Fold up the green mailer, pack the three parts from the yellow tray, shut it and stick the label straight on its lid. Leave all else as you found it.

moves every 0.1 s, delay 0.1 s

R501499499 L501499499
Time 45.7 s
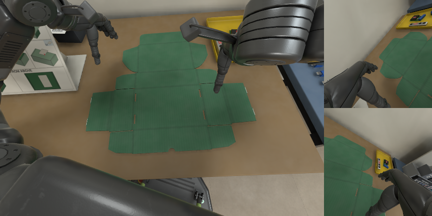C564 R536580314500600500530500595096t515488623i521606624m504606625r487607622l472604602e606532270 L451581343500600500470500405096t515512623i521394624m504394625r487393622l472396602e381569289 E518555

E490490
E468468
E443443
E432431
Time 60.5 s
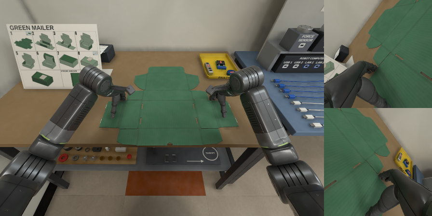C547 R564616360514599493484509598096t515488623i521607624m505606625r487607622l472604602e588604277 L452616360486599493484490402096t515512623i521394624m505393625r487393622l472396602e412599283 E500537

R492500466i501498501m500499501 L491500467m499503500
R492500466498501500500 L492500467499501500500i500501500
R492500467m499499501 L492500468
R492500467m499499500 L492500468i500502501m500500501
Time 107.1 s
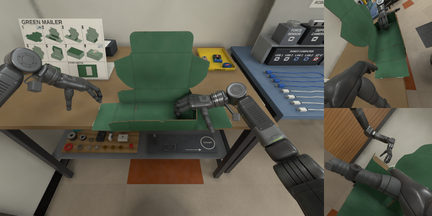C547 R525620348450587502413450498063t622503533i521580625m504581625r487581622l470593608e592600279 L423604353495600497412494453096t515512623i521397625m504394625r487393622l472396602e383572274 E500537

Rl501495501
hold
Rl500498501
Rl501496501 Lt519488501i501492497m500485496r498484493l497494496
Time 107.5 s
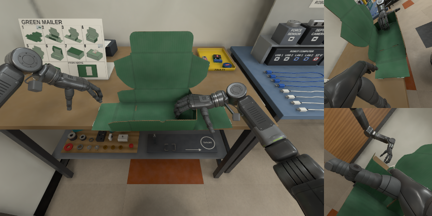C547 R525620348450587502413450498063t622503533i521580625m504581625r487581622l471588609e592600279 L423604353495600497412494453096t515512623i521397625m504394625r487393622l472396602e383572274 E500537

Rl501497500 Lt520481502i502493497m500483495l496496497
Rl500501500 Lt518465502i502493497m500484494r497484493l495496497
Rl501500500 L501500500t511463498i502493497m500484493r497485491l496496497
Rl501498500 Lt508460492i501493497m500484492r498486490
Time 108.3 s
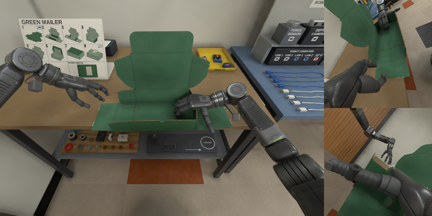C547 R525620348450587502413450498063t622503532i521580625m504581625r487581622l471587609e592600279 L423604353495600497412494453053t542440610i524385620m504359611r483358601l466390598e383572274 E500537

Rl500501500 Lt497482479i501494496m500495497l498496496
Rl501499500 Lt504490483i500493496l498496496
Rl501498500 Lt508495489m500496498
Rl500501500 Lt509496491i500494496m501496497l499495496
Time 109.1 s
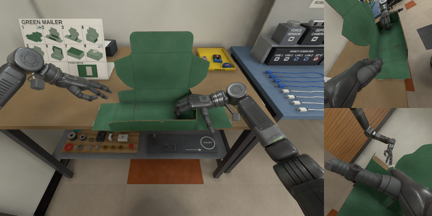C547 R525620348450587502413450498063t622503533i521580625m504581625r487581622l472585609e592600279 L424604353496600494413494450036t552412575i525374614m505348604r483355598l464382592e384572275 E500537

Rl501498500 L513506511485484491500i501494495
L513506511485485491500l498496495
Rl501497500 L513506511485485491500i500494495
Rl500498500 L513506510484485491500i500494495
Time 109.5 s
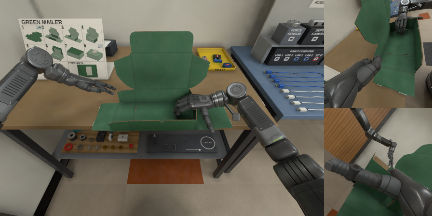C547 R525620348450587502413450498063t622502533i521580625m504581625r487581622l472585609e592600279 L429606357512596474425492434036t554409568i526369610m504347602r483355598l463380589e390573281 E500537

L514506510485486491500i500495495l499496495
L522507510489494488500i501495495l499496495
L527507507493504486500i501495495l499496495
L516505495499513494500l500498497
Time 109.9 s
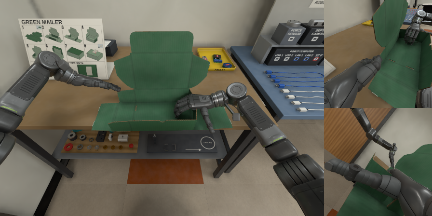C547 R525620348450587502413450498063t622502533i521580625m504581625r487581622l472583609e592600279 L438609361533584458434489425039t554409568i526364605m504347602r483355598l461376584e398574287 E500537

L500501485505517505500i500495494l500500499
R499514497 L493499484509518511500i500495494l500501501
L497500489510518512500i500495494l500502502
L501500492511518513500i501495494
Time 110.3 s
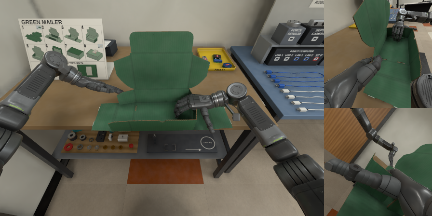C547 R525620348450587502413450498063t622502533i521580625m504581625r487581622l472583609e592600279 L439610356522587457421489439041t555409568i526359600m504347602r483355598l461375583e401575289 E500537

L505498491511518513500i503496494e494493497
L510494483512515514500i505496494
L517490474513511515500i506496494
L524489471512504515500i507496494
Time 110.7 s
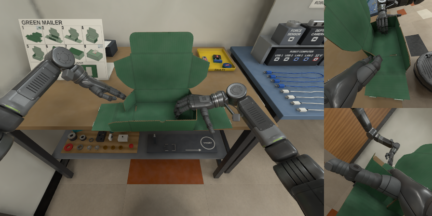C547 R525621348450587502413450498063t622502533i521580625m504581625r487581622l472583609e592600279 L440609351492596472412480458044t555409568i527354593m504347602r483355598l461377585e397573287 E500537

L530489476508497514500i506497494
L535490482504490512500i502498496
L537490487501485511500t499500500i497498498
L536492492499481509500i493497496
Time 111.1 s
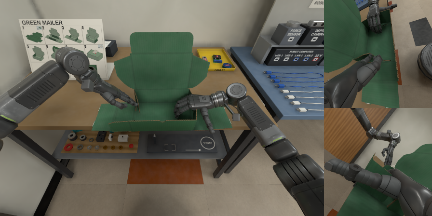C547 R525621348450587502413450498063t622502533i521580625m504581625r487581622l472583609e592600279 L451605343475595480420469449045t555409568i532352590m504347602r483355598l461377585e394572285 E500537

L534494496498478506500i490498496
L532496499497477503500i490502503
L531497500497476502500t499501500i493506508
L530497501498476501500t499501499i499511513
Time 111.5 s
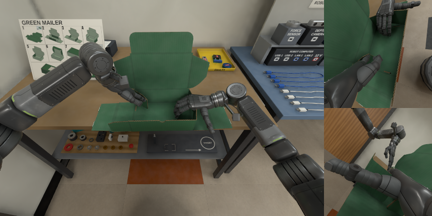C547 R525621348450587502413450498063t622502533i521580625m504581625r487581622l472583609e592600279 L464603340475592470441461429045t554409568i521351589m504347602r483355598l461377585e402570291 E500537

L528497501498478501500t499501499i505508510e521495512
L519498500499485501500i507503503m500498498
L505499500500496500500t502500501i505498498m500497497
L488499498501509499500i503497497m501497496
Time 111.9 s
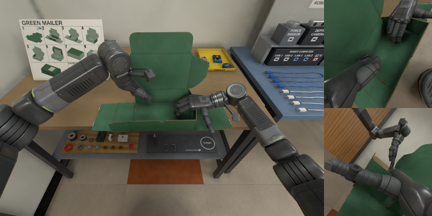C547 R525621348450587502413450498063t622502533i521580625m504581625r487581622l472583609e592600279 L474602340482591462462458417041t552410567i524360600m504347603r483355598l461377585e410569296 E500537

L476498497502519498500t502499501
L470497496502524498500
L468497497502524498500m500499499
L464495497502524497500t501499500m499501501
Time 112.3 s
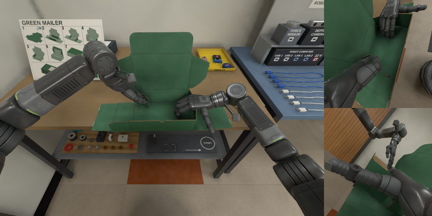C547 R525621348450587502413450498063t622502532i521580625m504581625r487581622l472583609e592600279 L465602339476592470441461429043t555409568i527357597m505345600r483355598l461377585e404569293 E500537

L459493499502523495500m498502503
L453489502501521492500t499500500m499502503
L450486502501518490500t499501500m500501501
L453488490503511489500m501500500
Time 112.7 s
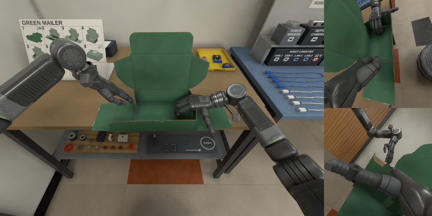C547 R525621348450587502413450498063t622502532i521580625m504581625r487581622l472583609e592600279 L447598340476595480419469450042t555409568i527357597m504347602r483355598l461377585e393569285 E500537

L461493474505504490500
L474499458507496491500t501500500e456498443
L486503449509490492500t502499501
L493505444509487492500t502499500
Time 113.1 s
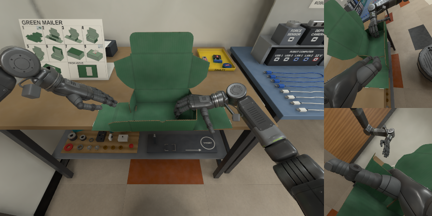C547 R525621348450587502413450498063t622502532i521580625m504581625r487581622l472583609e592600279 L434596331488598488414483452043t555409568i527357597m504347602r483355598l461377585e377569268 E500537

L496507445508488493500t499500500
L504518452506490494500
L514529462504493496500
L523539474
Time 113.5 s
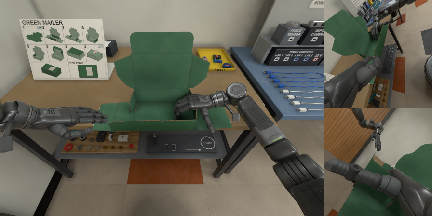C547 R525621348450587502413450498063t622502532i521580625m504581625r487581622l472583609e592600280 L433602308499600500423499437042t555409568i527357597m505347602r483355598l461377585e364560239 E500537

L526540484500499499500t501500500
L519527493t502500500
hold
L501501501t499500500
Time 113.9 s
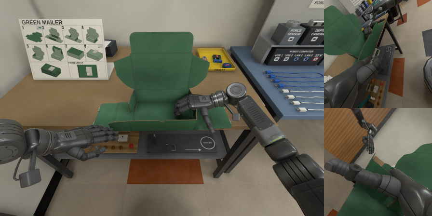C547 R525621348450587501413450498063t622502532i521580625m504581625r487581622l472583609e592600279 L441614302500600501424501435042t555409568i527357597m505347602r483355598l461377585e364561236 E500537

hold
hold
hold
Lt501500500
L500500502t502500500
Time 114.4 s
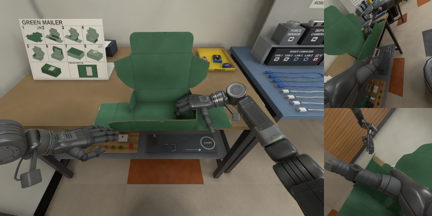C547 R525621348450587501413450498063t622502532i521580625m504581625r487581622l472583609e592600279 L441615302500600501424501435042t554409568i527357597m505347602r483355598l461377585e364562236 E500537

hold
Lt499500500
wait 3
Lt501500500
Lt502500500
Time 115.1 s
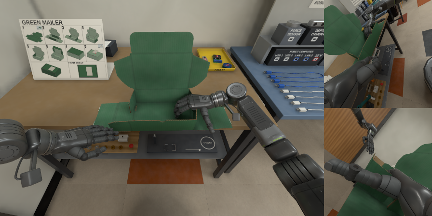C547 R525621348450587502413450498063t622502532i521580625m504581625r487581622l472583609e592600279 L441615302500600501424501435042t554409568i527357597m505347602r483355598l461377585e364562236 E500537

Le500507498
Lt499500500e501512498
Le501514497
Le501514497
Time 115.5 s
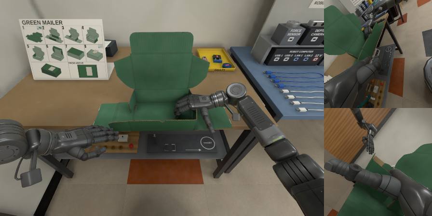C547 R525621348450587502413450498063t622502532i521580625m504581625r487581622l472583609e592600279 L441615302501600501424501435042t555409568i527357597m505347602r483355598l461377585e364564236 E500537

Le502517497
Lt501500500e503521497
Lt502500500e505525497
Le507530497
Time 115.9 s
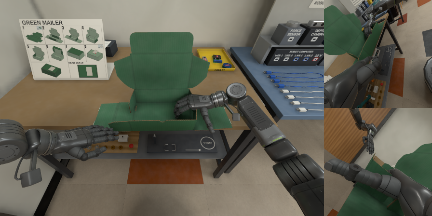C547 R525621348450587501413450498063t622502532i521580625m504581625r487581622l472583609e592600279 L441615302501600501424501435042t555409568i527357597m505347602r483355598l461377585e365571235 E500537

Lt499500500e510535497
Le514539498
Le518542499
Le521543501
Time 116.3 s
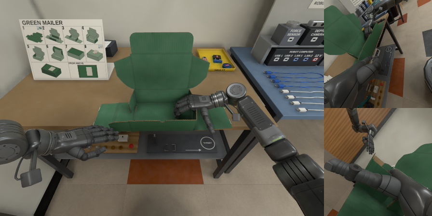C547 R525621348450587502413450498063t622502532i521580625m504581625r487581622l472583609e592600280 L441615302501600501424501435042t555409568i527357597m505347602r483355598l461377585e369584233 E500537

Lt501500500e516530501
Lt502500500
hold
R499514498497500502500 Lt500500499
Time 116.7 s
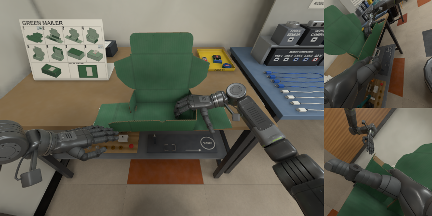C547 R525621348450587502413450498063t622502532i521580625m504581625r487581622l472583609e592600280 L441615302501600501424501435042t556409568i527357597m505347602r483355598l461377585e375597234 E500537

hold
Lt499500500
hold
L499500506
L495499517498500502500t502500501
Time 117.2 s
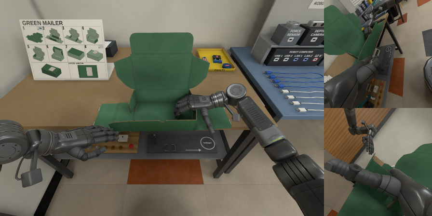C547 R525621348449586502414449498063t622502532i521580625m504581625r487581622l472583609e592600279 L441615302500600501424501435042t555409568i527357597m505347602r483355598l461377585e375596234 E500537

L493497528496503504500
L493494535495508506500t499500500
L495492537495513507500t498500499
L497491537496515507500r498499499
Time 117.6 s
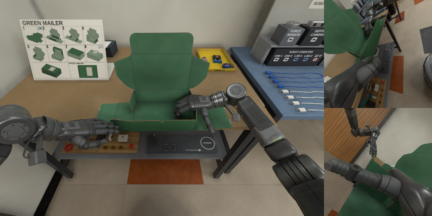C547 R525621348450586501414450498063t622502532i521580625m504581625r487581622l472583609e592600280 L438614311495600496421494439042t557409569i527357597m505347602r483355598l461377585e377596245 E500537

L500491537496518507500r497499498
L505491536497520507500t501500500r496499498
L510490534498521508500t502500500m499500499
L514491533498521509500m498499498r501500500e527483546
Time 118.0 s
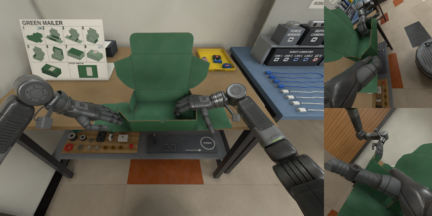C547 R525621348450586502414450498063t622502532i521580625m504581625r487581622l472583609e592600279 L438611326484599493409483461042t555409568i527357597m505347603r481355597l461377585e386593265 E500537

L518492531498519509500t499500500m497497497r502500501e526478542
L523494528499516508500m497496495e525475537
L527494525500514508500m498496495e526476533
L530495521500513509500m500497495r501501501e531482531
